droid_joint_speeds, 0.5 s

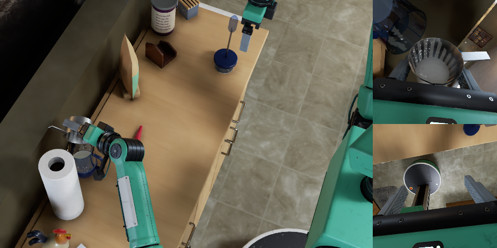R joints -16 142 44 94 -39 99 -143, 477 -280 452, 0 0 -100, 0 -100 0, 110. L joints 75 21 -67 81 -150 55 161, 846 41 183, 86 -26 -44, 50 27 82, 79. Torso joints 580. Camera 357 703 1542, 13 -50 -85, -93 -37 7

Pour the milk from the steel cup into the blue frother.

[0.00, 0.00, 0.00, 0.00, 0.00, 0.00, 0.00, 0.00, 0.27, -0.15, -0.24, -0.21, 0.32, 0.32, -0.59, 0.37, 0.001]
